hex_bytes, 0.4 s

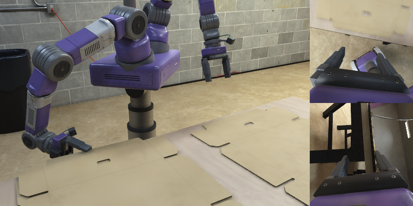R -237 495 804, 88 17 -44, 15 -99 -7, 77. L 254 319 1135, 16 95 -27, -86 0 -51, 94. Camera 1267, -1 35 94, 100 2 0

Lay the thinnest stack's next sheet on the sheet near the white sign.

8948297337E07F97F9322800800800800800800000
